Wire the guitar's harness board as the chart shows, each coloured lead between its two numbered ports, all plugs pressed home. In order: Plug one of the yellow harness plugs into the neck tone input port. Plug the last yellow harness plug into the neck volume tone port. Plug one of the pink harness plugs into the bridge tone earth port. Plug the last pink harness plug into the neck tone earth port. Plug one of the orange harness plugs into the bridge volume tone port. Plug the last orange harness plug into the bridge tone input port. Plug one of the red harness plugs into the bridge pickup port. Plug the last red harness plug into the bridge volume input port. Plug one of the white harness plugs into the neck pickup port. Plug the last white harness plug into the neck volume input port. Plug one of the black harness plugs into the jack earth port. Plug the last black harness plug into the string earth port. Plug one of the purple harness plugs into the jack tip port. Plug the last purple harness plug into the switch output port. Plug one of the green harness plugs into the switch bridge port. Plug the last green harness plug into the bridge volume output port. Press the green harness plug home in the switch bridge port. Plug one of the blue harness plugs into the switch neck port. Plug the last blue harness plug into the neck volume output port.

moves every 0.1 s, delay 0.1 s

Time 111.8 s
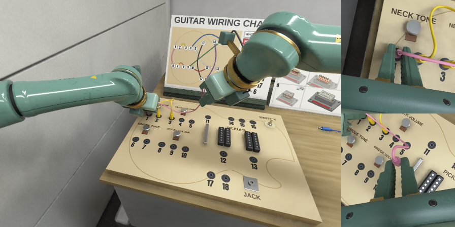C540 R525567340469582548584500554010e609523287 L483596366515582556597499475010e414544296 E498540

L499509500
L499507500
L499507500
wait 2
L500505500
L500503500
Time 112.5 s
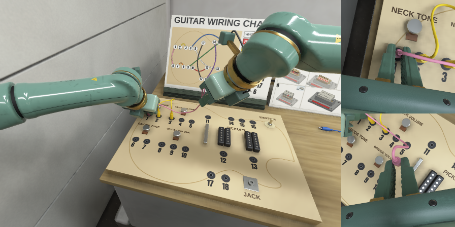C540 R525567340469582548584500554010e609523287 L483597366515581556597499475010e414545296 E498540

L500501500
L499500500
L499499500
L499498500
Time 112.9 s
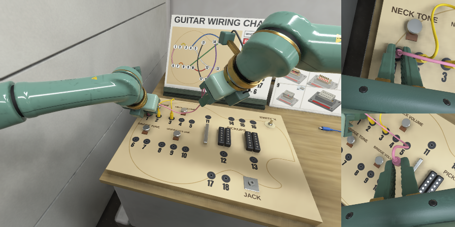C540 R525567340469582548584500554010e609523287 L483597366515582555597499475010e414545296 E498540

hold
L500497500
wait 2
L499499500
L499500500501500500515
L499500500501500500512
